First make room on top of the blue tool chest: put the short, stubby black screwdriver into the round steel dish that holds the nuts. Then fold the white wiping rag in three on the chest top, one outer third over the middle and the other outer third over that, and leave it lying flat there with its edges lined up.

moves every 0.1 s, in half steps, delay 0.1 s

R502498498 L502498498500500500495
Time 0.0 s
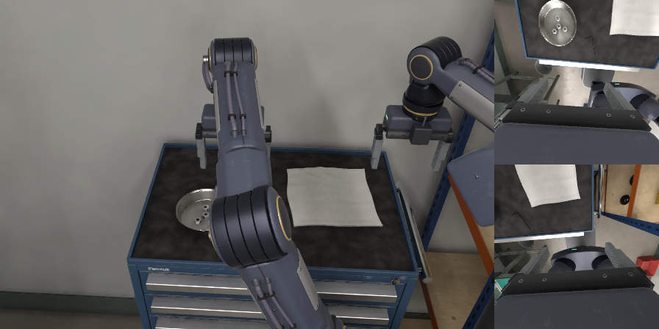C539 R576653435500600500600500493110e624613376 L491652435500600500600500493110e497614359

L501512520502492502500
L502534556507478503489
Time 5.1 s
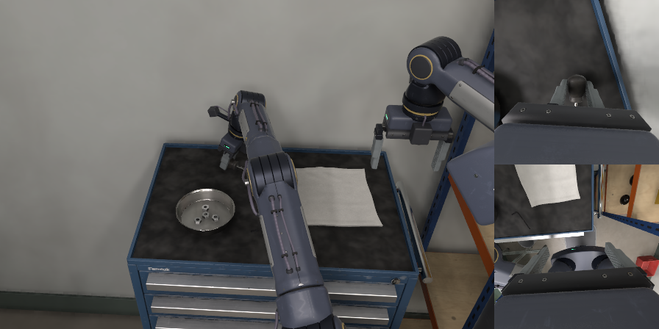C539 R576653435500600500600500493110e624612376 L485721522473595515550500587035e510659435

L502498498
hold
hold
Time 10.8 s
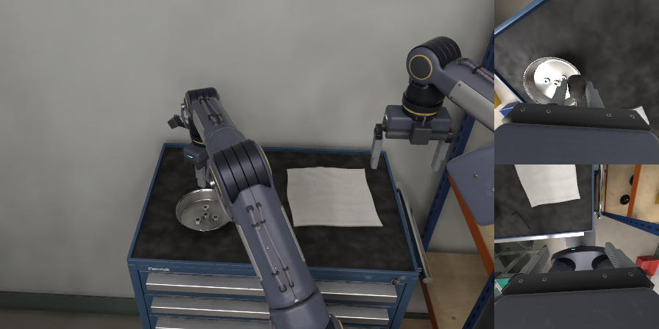C539 R576653435500600500600500493110e624613376 L471704479500600500556500583035e493629403

L473532457
L488526475498498500500
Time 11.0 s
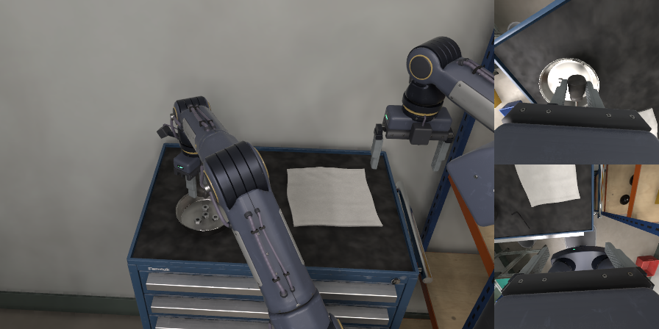C539 R576653435500600500600500493110e624613376 L467706474500600500556500583035e492629401

hold
hold
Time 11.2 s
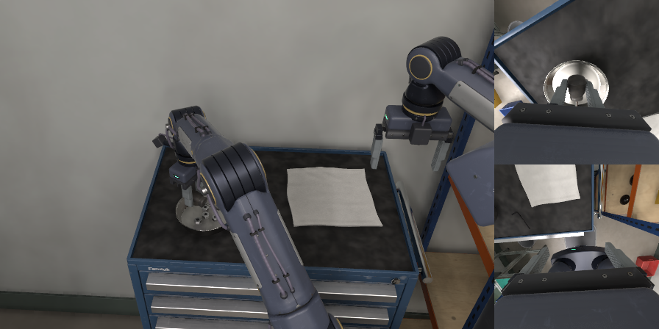C539 R576653435500600500600500493110e624613376 L465709471500600500555500584035e491628400

L502496498
hold
L502502498
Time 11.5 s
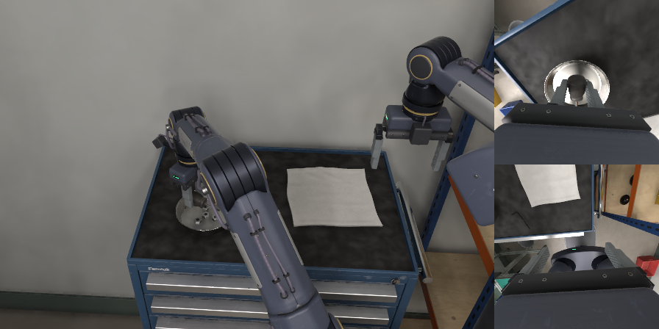C539 R576653435500600500600500493110e624613376 L465709471500600499555501584035e491628400

L502508500
L502510498
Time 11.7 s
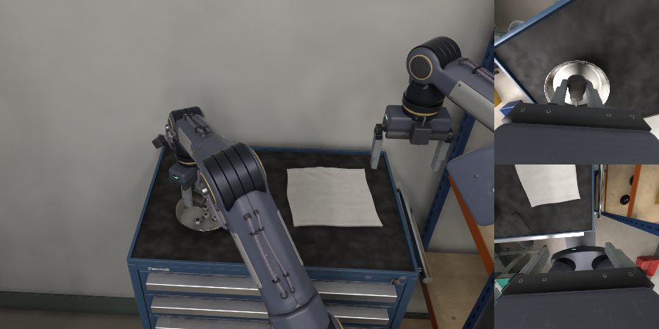C539 R576653435500600500600500493110e624613376 L465710471500600499555501584035e491628400

L502508498
L502508498
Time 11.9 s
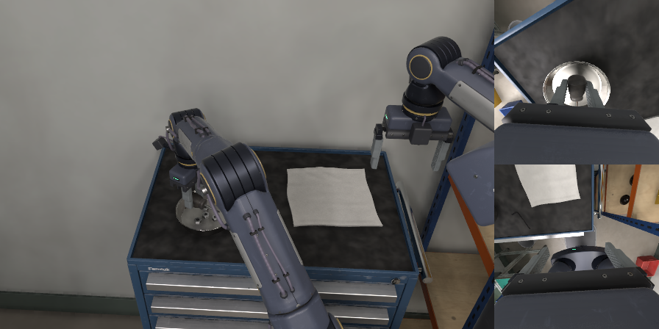C539 R576653435500600500600500493110e624613376 L465711471500600499555501584035e491629401

L502508498
L502510498
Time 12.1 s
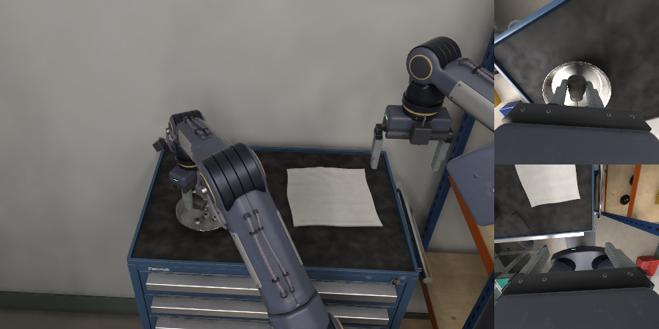C539 R576653435500600500600500493110e624613376 L465713471500600499555501584035e491629401

L502510498
L502510498
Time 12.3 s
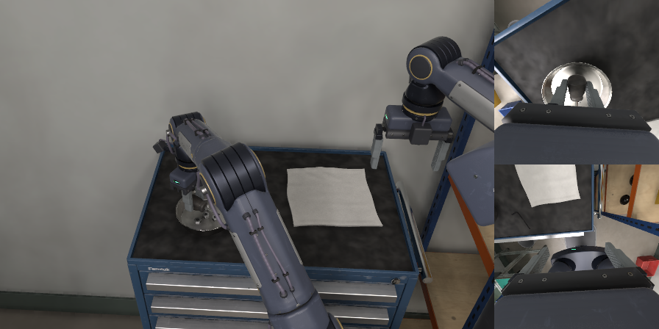C539 R576653435500600500600500493110e624613376 L465713471500600499555501584035e491629401

L502508498
L502508498
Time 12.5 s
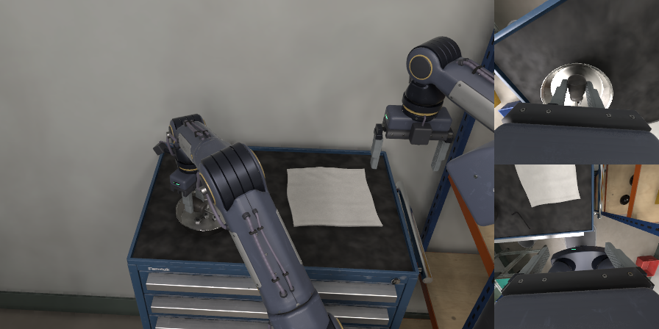C539 R576653435500600500600500493110e624613376 L465715471500600499555501584035e491630402

L502510498
L502510498
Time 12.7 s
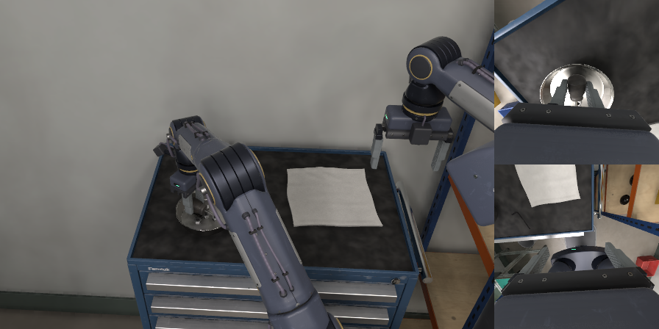C539 R576653435500600500600500493110e624613376 L465716471500600499555500584035e491630402

L502496498
hold
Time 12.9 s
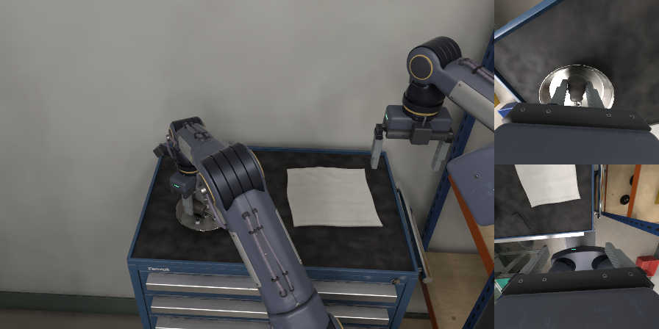C539 R576653435500600500600500493110e624613376 L465717471500600500555500584035e491630402

hold
hold
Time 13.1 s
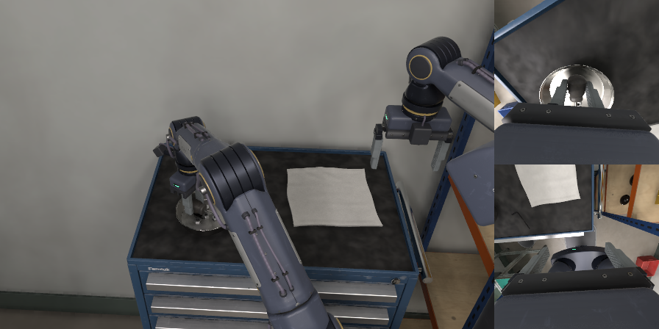C539 R576653435500600500600500493110e624613376 L465716471500600499555501584035e491630402

L504496497
hold
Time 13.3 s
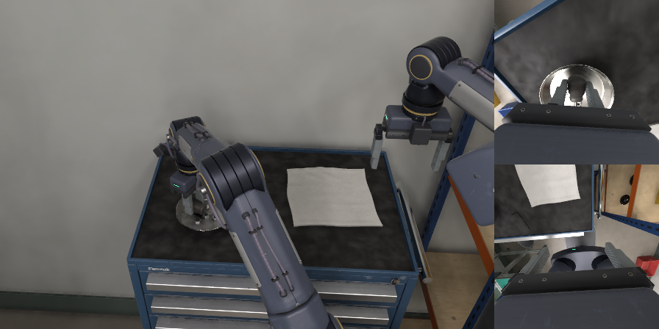C539 R576653435500600500600500493110e624613376 L465716471500600499555501584035e491630402

L502498498502500500517
L502498498
